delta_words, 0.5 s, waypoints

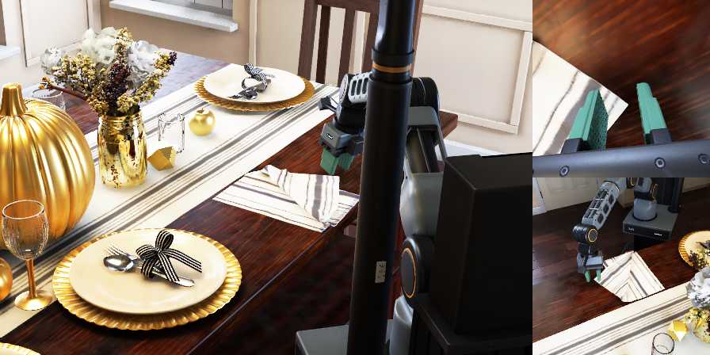R 175 830 1781, -19 97 18, 77 4 63, 34. Camera 1620, 1 44 90, 100 -3 0

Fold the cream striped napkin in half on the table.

R left 3 down 10 near 6 tipaway 0
